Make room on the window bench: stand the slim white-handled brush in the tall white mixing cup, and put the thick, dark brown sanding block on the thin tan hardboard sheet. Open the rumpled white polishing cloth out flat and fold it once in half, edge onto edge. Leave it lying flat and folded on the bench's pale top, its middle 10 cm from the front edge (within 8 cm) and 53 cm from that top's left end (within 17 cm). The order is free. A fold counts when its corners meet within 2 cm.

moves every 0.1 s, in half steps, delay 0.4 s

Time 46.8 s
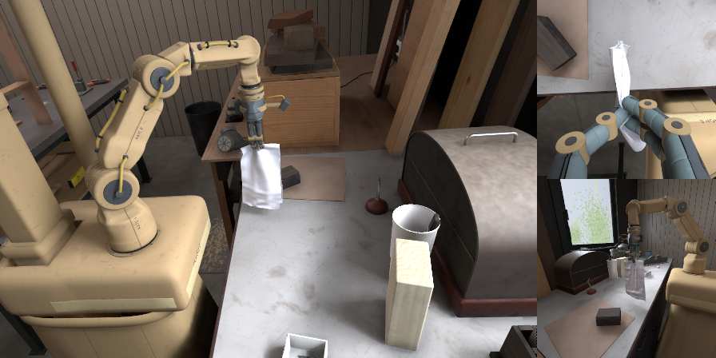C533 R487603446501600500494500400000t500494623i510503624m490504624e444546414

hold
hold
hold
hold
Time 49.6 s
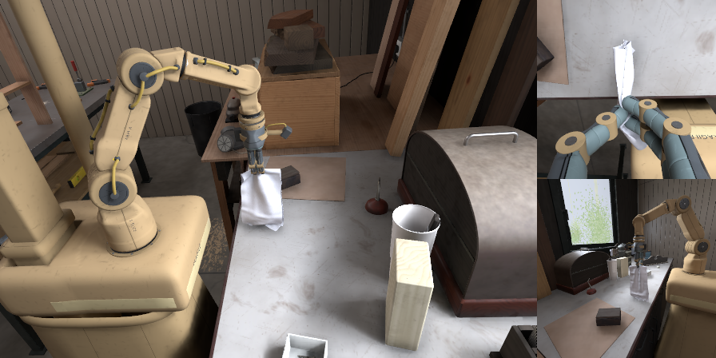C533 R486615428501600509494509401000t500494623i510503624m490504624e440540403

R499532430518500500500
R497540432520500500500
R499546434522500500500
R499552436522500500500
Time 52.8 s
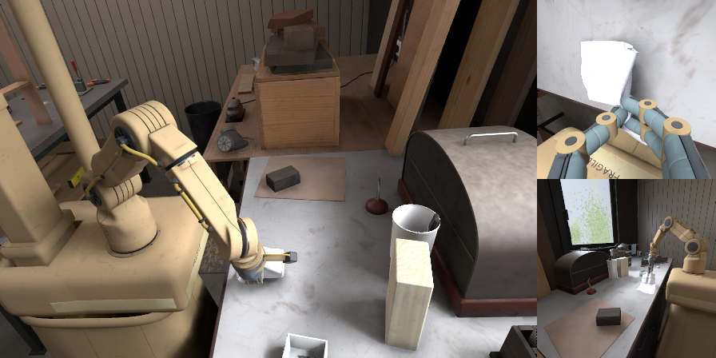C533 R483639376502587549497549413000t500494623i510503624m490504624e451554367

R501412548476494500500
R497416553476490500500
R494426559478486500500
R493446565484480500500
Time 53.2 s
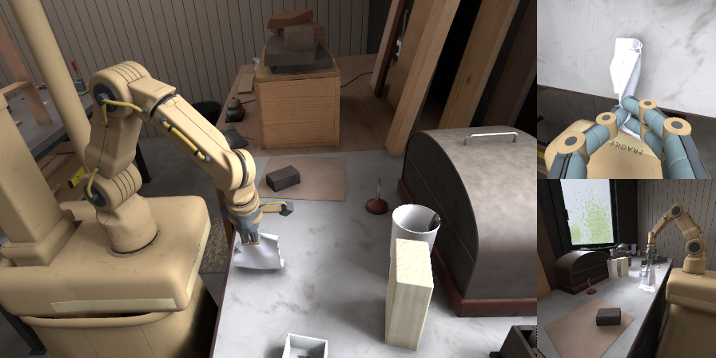C533 R482622384501594534500534406000t500494623i510503624m490504624e442541380

R488466574488472499500
R484482580492466499500
R482492582496464498500
R481498584496462498500
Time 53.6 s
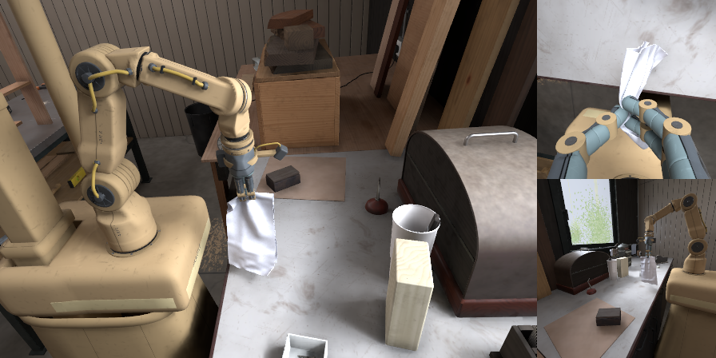C533 R481603399500599514511514402000t500494623i510503624m490504624e430535392

R479498587496460498500
R479498589496458498500
R477498591496458498500
R469500592496454500500
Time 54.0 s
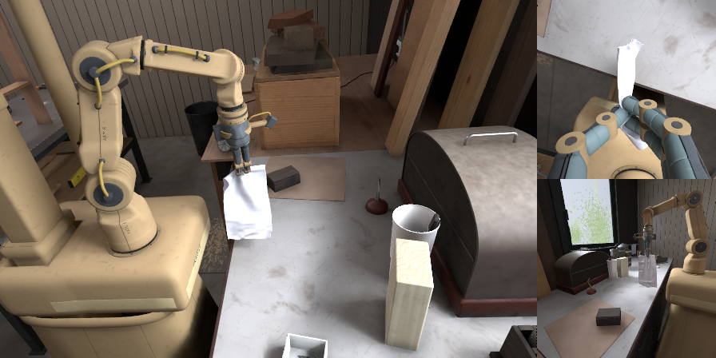C533 R477601418499600506537506407000t500494623i510503624m490504624e428535397

R459500589498450500500
R450502582500450500500
R443504572500450500500
R438504565502450500500
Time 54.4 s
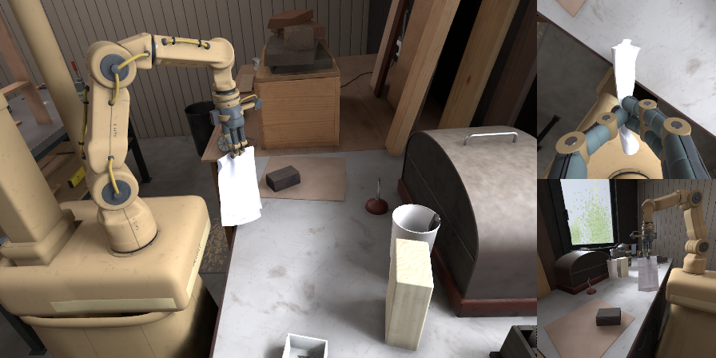C533 R472600435499600501562501421000t500494623i510503624m490504624e429536402

R436506557502452502500
R441518548502456504500
R450534539502462504500
R470552523502476502500
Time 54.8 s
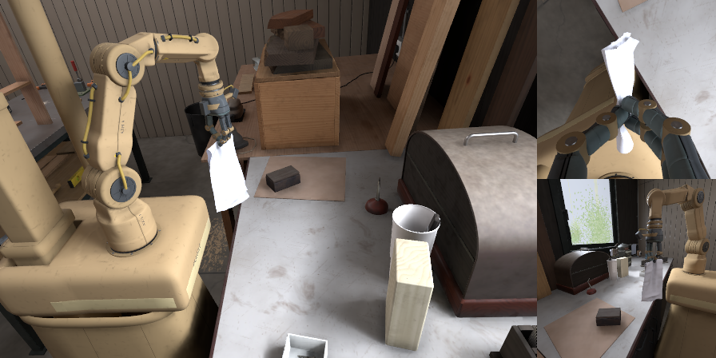C533 R458601455501600499589499454000t500494623i510503624m490504624e428538411

R491566509
R500570502500498502500
R502568498
R502560496
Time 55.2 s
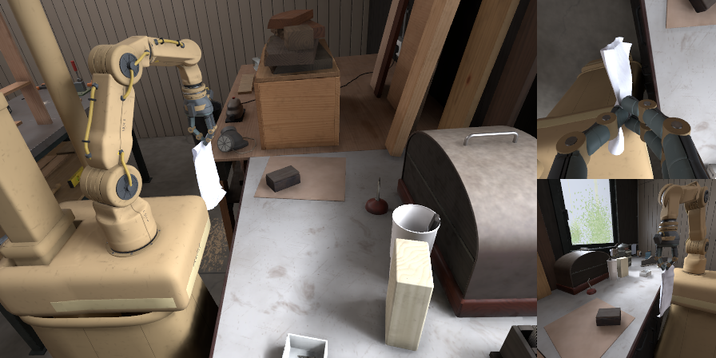C533 R448608464501600499598499480000t500494623i510502623m490504624e426540416

R502548498
R502526498
hold
hold
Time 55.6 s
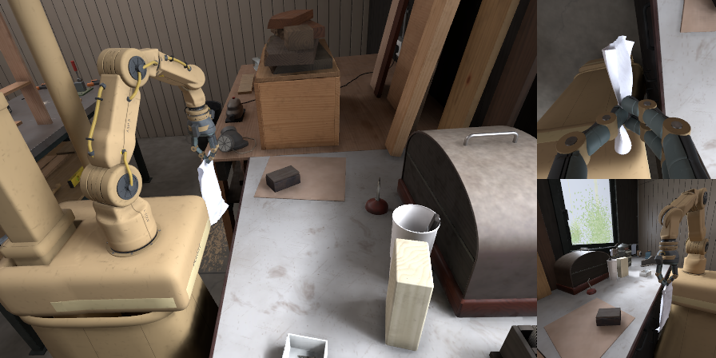C533 R447621464500600499598500481000t500494623i510502623m490504624e427542420

hold
hold
hold
hold
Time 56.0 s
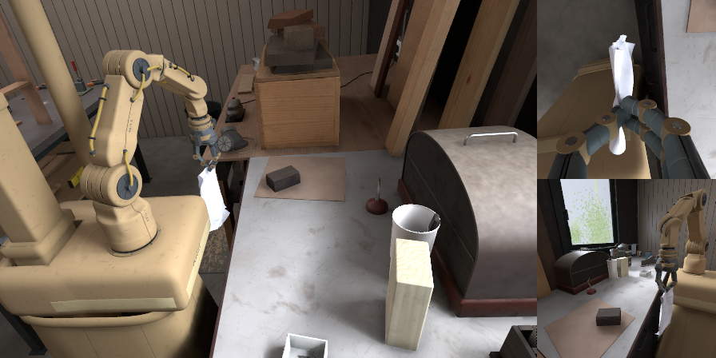C533 R447626464500600499598500481000t500494623i510502623m490504624e428544422

hold
hold
hold
hold
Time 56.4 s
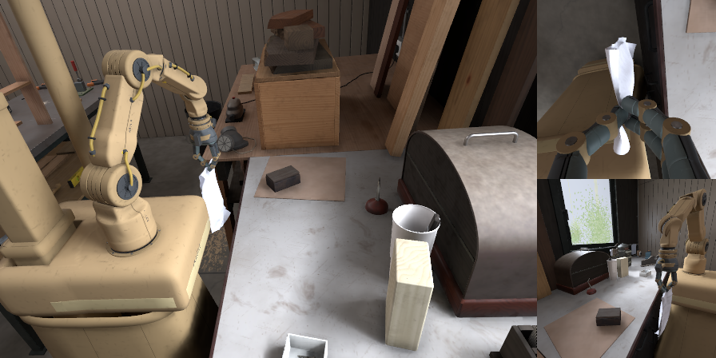C533 R447626464500600499598500481000t500494623i510502623m490504624e428544422

hold
hold
hold
hold
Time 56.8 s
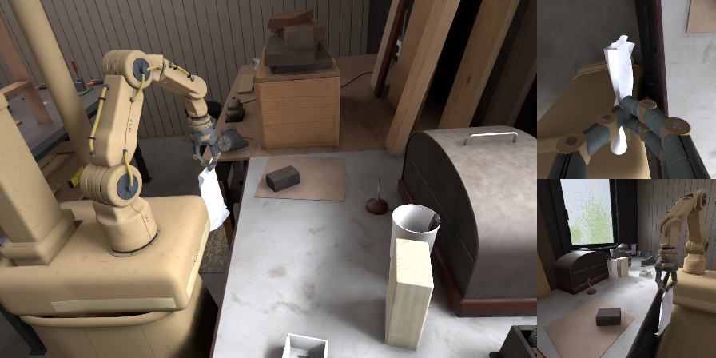C533 R447626464500600499598500481000t500494623i510502623m490504624e428544422

hold
hold
hold
hold
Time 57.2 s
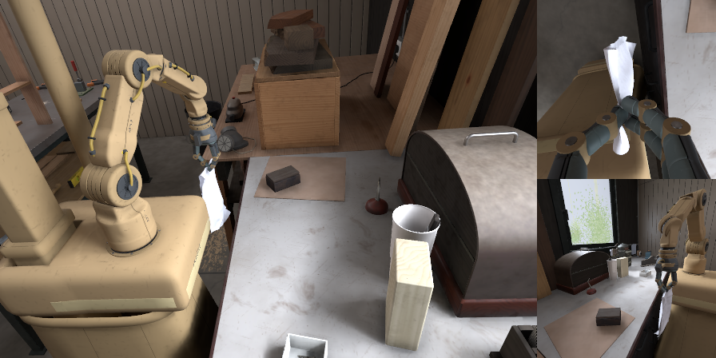C533 R447626464500600499598500481000t500494623i510502623m490504624e428544422

hold
hold
hold
R523512494502502504500
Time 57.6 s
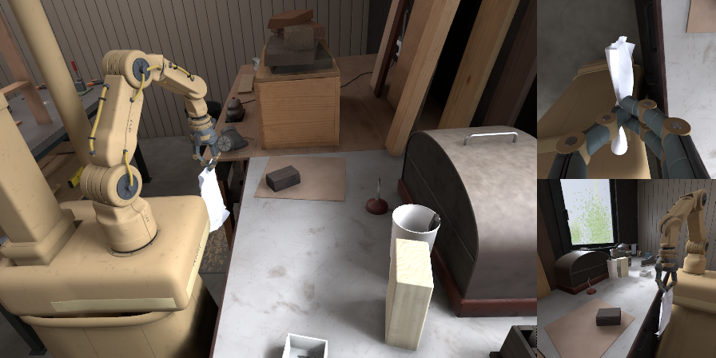C533 R447626464500600499598500481000t500494623i510502623m490504624e428544422

R547524487503504510500
R559528484503506512500
R563530483503508512500
R560532482505508514500
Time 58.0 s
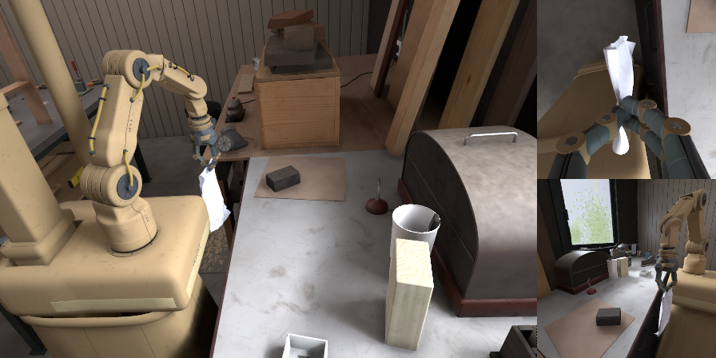C533 R448627464499600500598500481000t500494623i510502623m490504624e428544422

R560532478505510514500
R559530472506512516500
R557530468508514517500
R555530466508516517500
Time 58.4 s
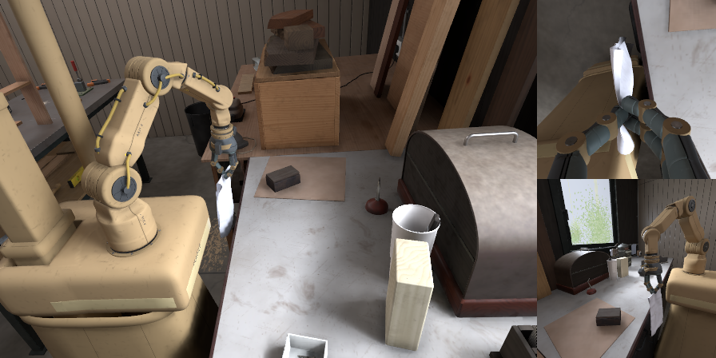C533 R460633461490599503596511476000t500494623i510503624m490504624e437548423

R555530464508518519500
R554530462508518519500
R552528460508518517500
R548526455510520517500
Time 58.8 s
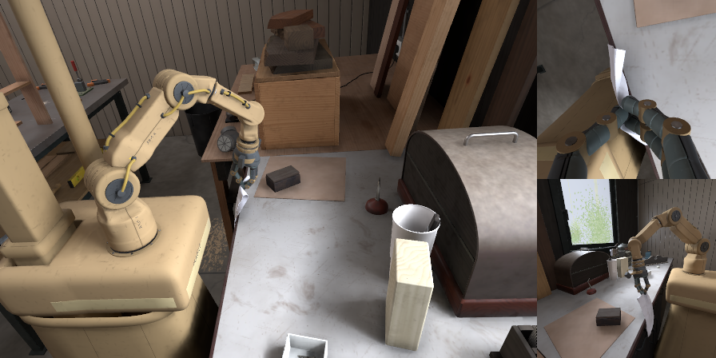C533 R473640455477597510591525467000t500494623i510503624m490504624e449556422

R543526449510522517500
R541522446509524513500
R536518442507524511500
R530516439507524511500
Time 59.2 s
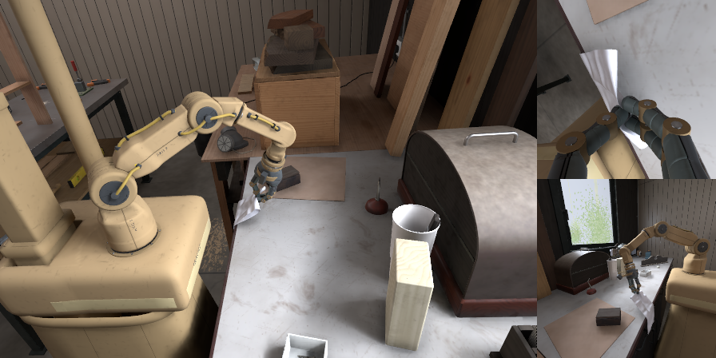C533 R484647447464591520581541457000t500494623i510503624m490504624e461567416

R525516435509526509500
R521512433507526507500
R517510432507526507500
R513510430507526505500
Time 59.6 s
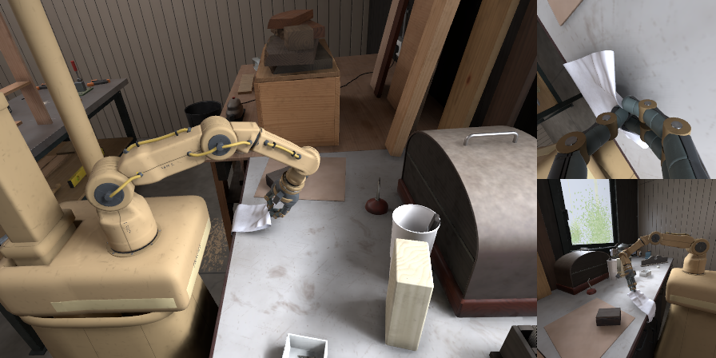C533 R493651435459585534566553447000t500494623i510503624m490504624e469578406

R507508431505524506500
R501508430502524504500
R499506430502524504500
R497504430504524504500
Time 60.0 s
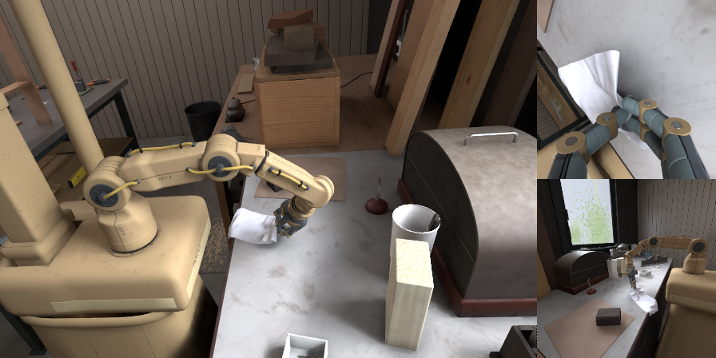C533 R497654418463579549549561438000t500494623i510503624m490504624e472583391

R495504430502524502500
R495504430502522502500
R493506432502522502500
R492508439502520502500
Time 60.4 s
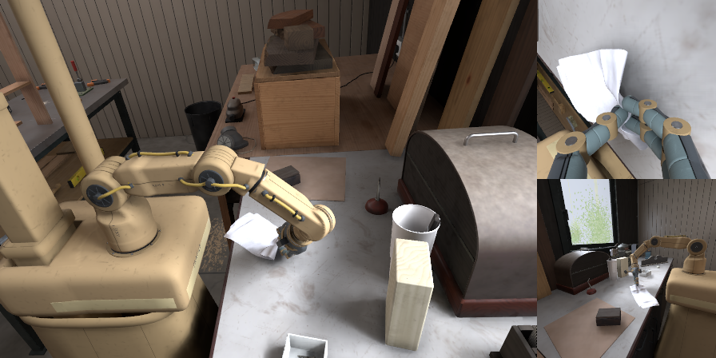C533 R497656405470576557536565433000t500494623i510503624m490504624e471583382

R490508441500520500500
R488510445500518500500
R486510447500516500500
R487510453498514500500
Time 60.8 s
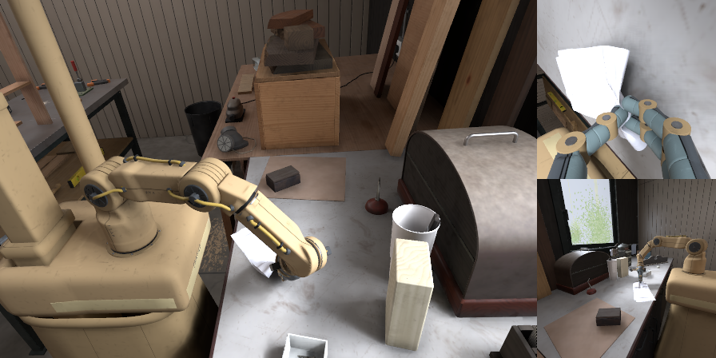C533 R496657388481574564521567429000t500494623i510503624m490504624e467583369

R490508461498512502500
R494504479
R499502494500502500500
hold
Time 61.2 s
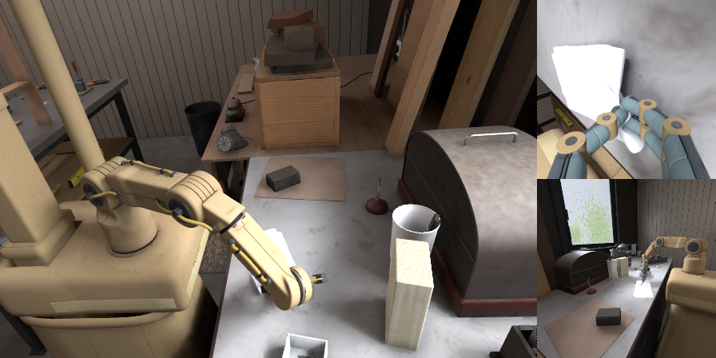C533 R493659378489574566513567427000t500494623i510503624m490504624e464584363

R500500500
hold
Ri500495498m500495498
Rt500501499i500501499m500500499
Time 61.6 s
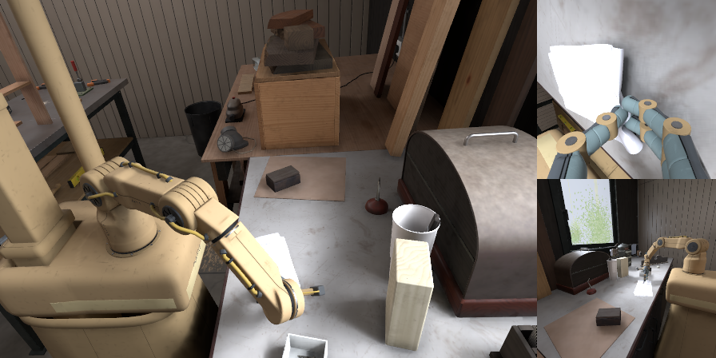C533 R492660374492574567509567427000t500494623i510503624m490504624e462585360

R502498498t500491500i500510500m500510500
Rt500485500i500517500m500516500
R500500498t500485500i500516500m500516500
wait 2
Rt500499500i500504500
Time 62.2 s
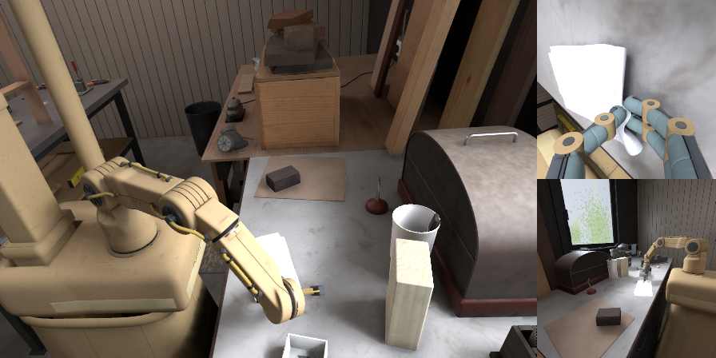C533 R492660374492574567509567426009t500487623i510510623m490511624e462585360

Rm500504500
Ri500504500
R501498494m500505501
R502484484i500505501m500505501
R504470477498500500500i500502501
